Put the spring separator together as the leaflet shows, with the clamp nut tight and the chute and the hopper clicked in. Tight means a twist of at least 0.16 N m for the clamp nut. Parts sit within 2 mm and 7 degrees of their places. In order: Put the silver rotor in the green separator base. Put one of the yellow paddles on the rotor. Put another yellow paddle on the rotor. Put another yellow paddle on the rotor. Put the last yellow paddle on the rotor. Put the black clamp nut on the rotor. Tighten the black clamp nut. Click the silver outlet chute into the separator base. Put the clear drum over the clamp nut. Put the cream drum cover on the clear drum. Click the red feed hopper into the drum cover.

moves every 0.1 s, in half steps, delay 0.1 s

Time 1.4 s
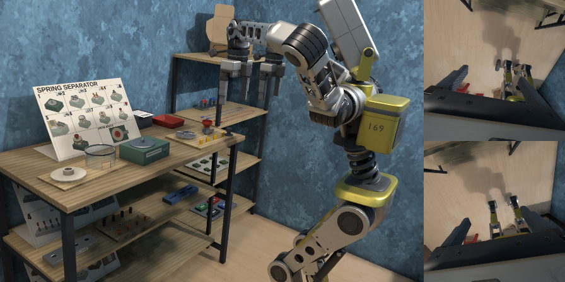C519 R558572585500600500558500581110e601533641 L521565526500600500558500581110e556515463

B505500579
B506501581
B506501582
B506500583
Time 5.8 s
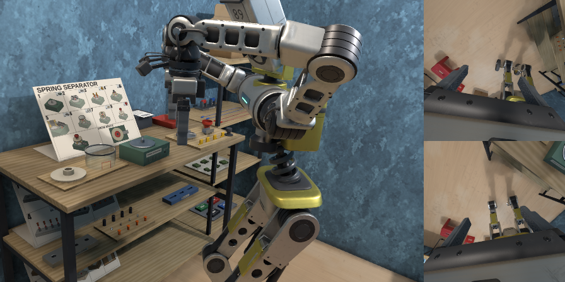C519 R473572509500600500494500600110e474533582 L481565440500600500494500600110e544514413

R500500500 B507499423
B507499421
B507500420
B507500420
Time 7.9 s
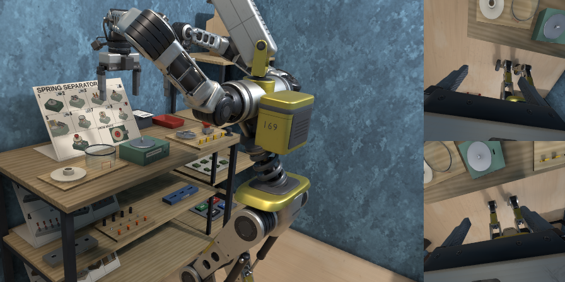C519 R474572571500600500562500578110e521533625 L435565514500600500562500578110e466514449

R487502506502500504500
R473504514505498507500
R454508524507496512500
R435512532512496517500
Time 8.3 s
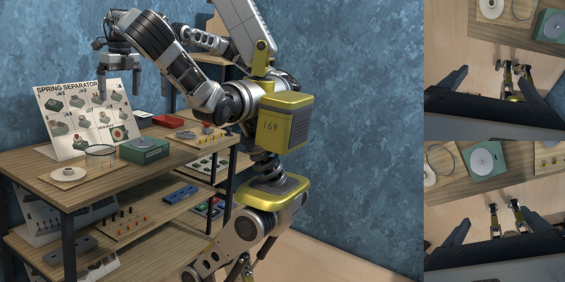C519 R470573573497600502561500579110e520533624 L435565514500600500562500578110e466514449

R421516538513496520500
R414516539513496520500
R413512542514494522500
R413508542515494524500
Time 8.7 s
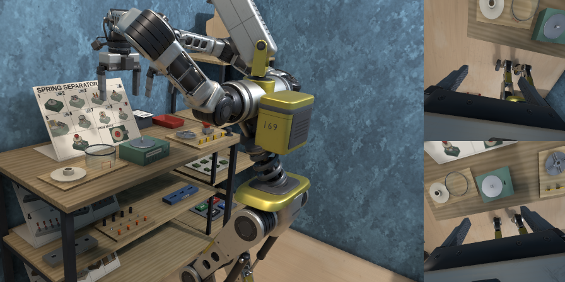C519 R451576583480597512558501582110e517535621 L435565514500600500562500578110e466514449

R413508542515494524500
R413508542514494522500
R414510543514496522500
R416512543515496524500
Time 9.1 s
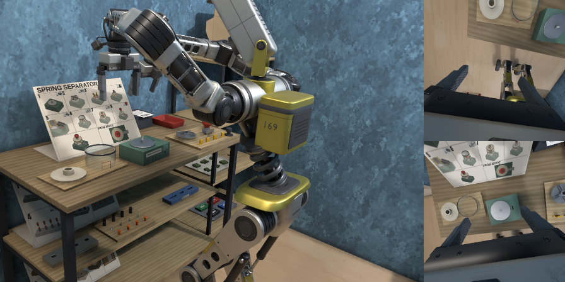C519 R435578591466592520555502584110e514537619 L435565514500600500562500578110e466514449

R415512541515494524500
R413512540514494522500
R413512540514494522500
R413512540515494524500
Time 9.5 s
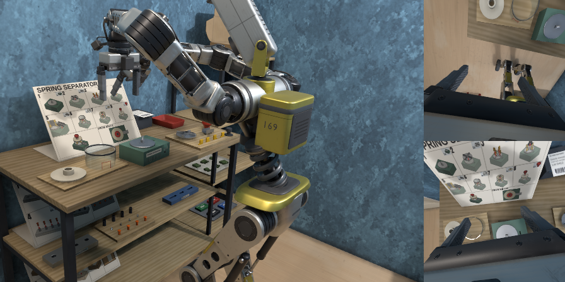C519 R416580600451583528551501586110e510541614 L435565514500600500562500578110e466514449

R421510538514496522500
R430508535513496520500
R446504526510496518500
R463502516507498510500
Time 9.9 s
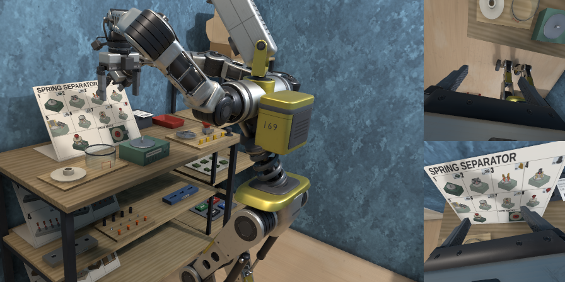C519 R400583608439571534548500588110e505547606 L435565514500600500562500578110e466514449

R482500508502498506500
hold
hold
hold
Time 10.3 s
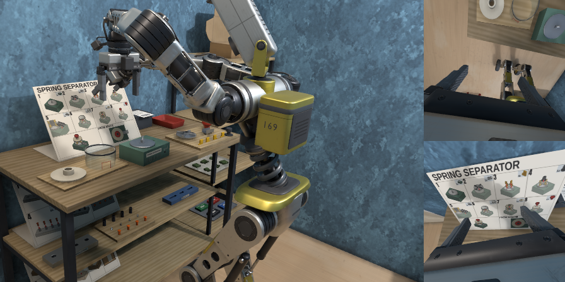C519 R397583609436569534547500588110e503549603 L435565514500600500562500578110e466514449

R508506499498502496500
R518512497494502492500
R533522497489504485500
R546534495486504478500
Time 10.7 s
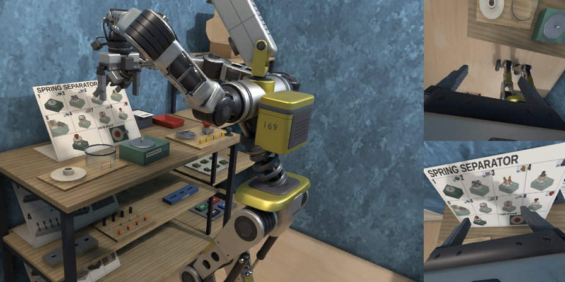C519 R399585609439572533548501588110e503549604 L435565514500600500562500578110e466514449

R553542492484504472500
R557544491483506470500
R561542489483506470500
R562542488481506471500
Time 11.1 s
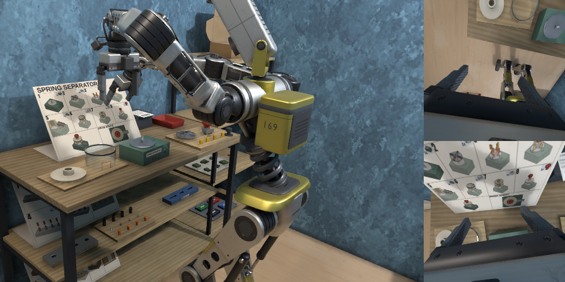C519 R411594607456586525552501586110e505550609 L435565514500600500562500578110e466514449

R562542488481506471500
R561540489481506471500
R559538490483506470500
R558540488483504470500
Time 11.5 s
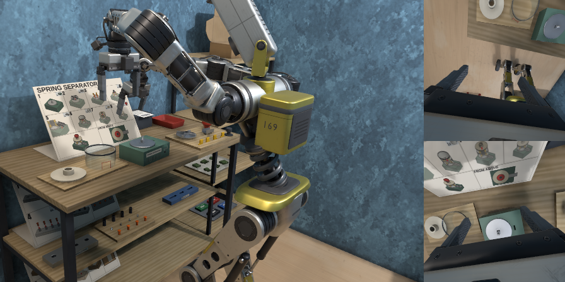C519 R425602605477596514556502583110e507552614 L435565514500600500562500578110e466514449

R558540488484504472500
R554536488485506476500
R542526491488504481500
R526516495493502488500
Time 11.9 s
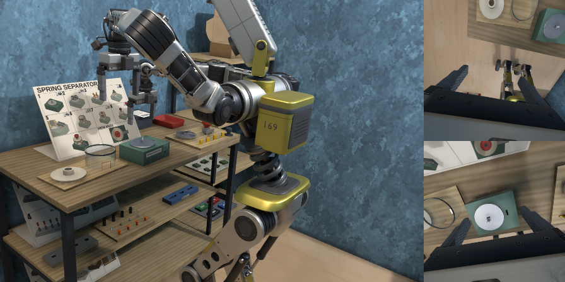C519 R437611602497600502559500581110e509557618 L435565514500600500562500578110e466514449

R512508497495500493500
hold
hold
hold
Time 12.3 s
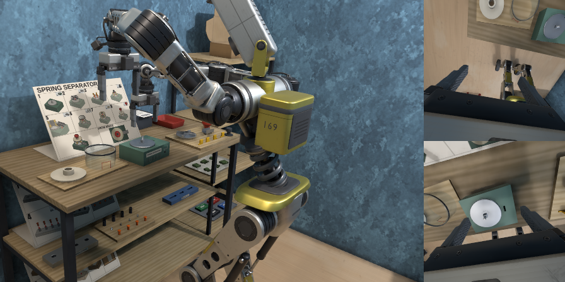C519 R439612602500600500559500581110e509558619 L435565514500600500562500578110e466514449

R507498510500502500500
R517498523500506500493
R530498544500510500500
R539498560500512500494
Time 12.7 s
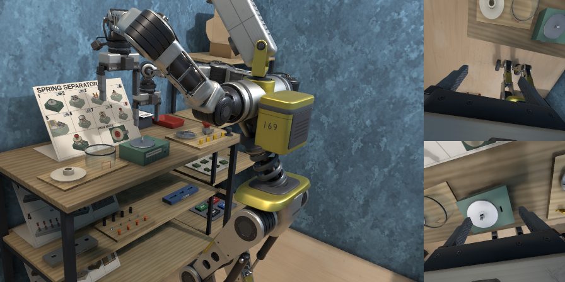C519 R441612605500600500561500579103e511558621 L435565514500600500562500578110e466514449

R545500570500514500500
R548502575500514500494
R548502577500514500500
R550504574499516498494
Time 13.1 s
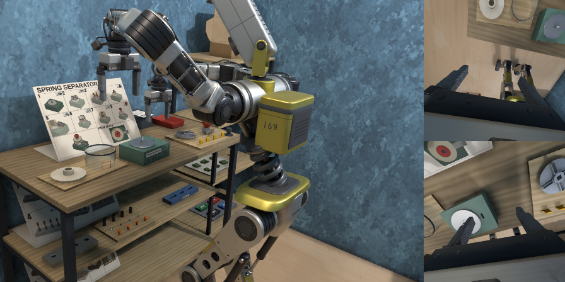C519 R453612623499600500570500571091e524558636 L435565514500600500562500578110e466514449

R550508574499516498500
R548512575500514500494
R550520574502514499500
R551526574501514497494
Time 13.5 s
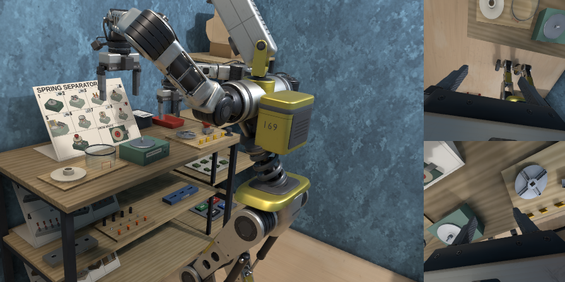C519 R463614639500600500578500563079e535559645 L435565514500600500562500578110e466514449

R550530570499512498500
R547530569500512500495
R546530567500512500500
R545528563500512500500
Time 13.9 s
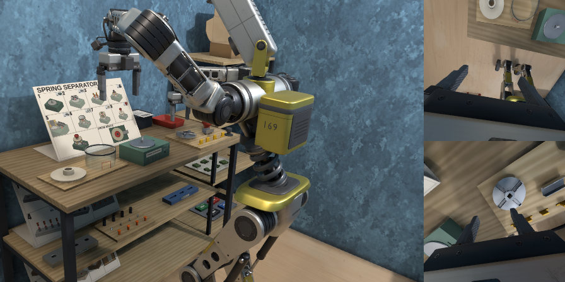C519 R474621654500600500583500555068e546563650 L435565514500600500562500578110e466514449

R532520549500510500500
R518510531
R508504514500502500500
R503500503502502499503
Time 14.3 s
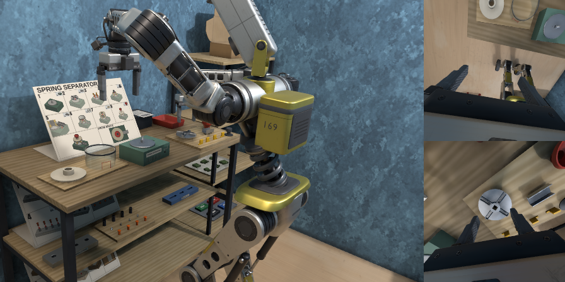C519 R479624662500600499586500551068e550564651 L435565514500600500562500578110e466514449

hold
R499500498500500500497
hold
hold
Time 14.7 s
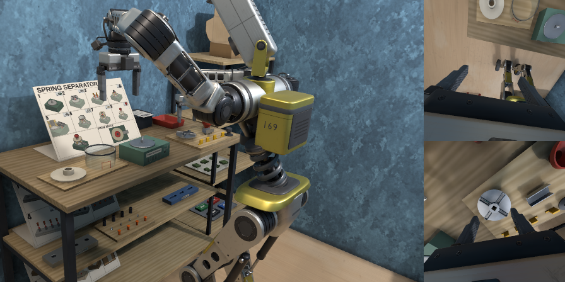C519 R479624661500600500586500551066e550564651 L435565514500600500562500578110e466514449

hold
R500516500500502500494
R499534498500504500487
R501550497500504500500
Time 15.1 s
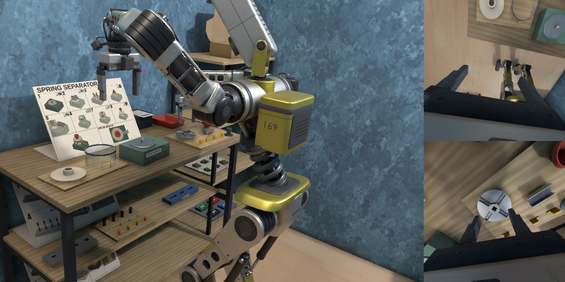C519 R479627661500600500587500550053e550566651 L435565514500600500562500578110e466514449

R502554499500504500500
R501548502
R500536500
R500524500
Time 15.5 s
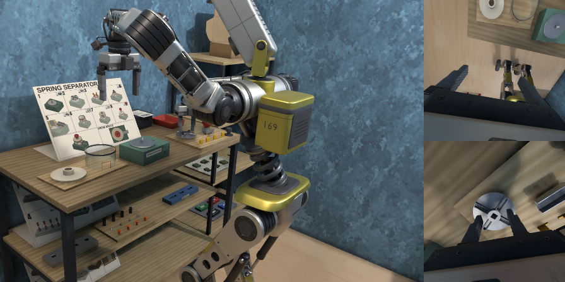C519 R479637661500600500588500548053e549570650 L435565514500600500562500578110e466514449

R502516499
R500508500
R500502500
R500502500500500500460
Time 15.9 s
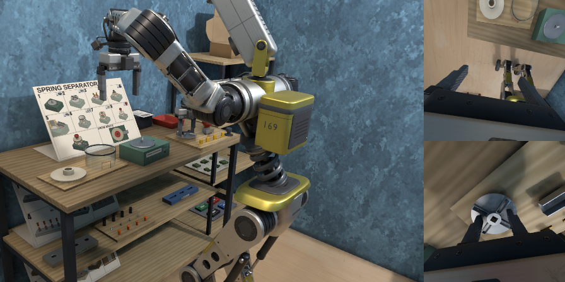C519 R479639661500600500588500548053e549571650 L435565514500600500562500578110e466514449

R500502500500500500460
R500502500500500500461
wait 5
R502488499
R502472499e502480504
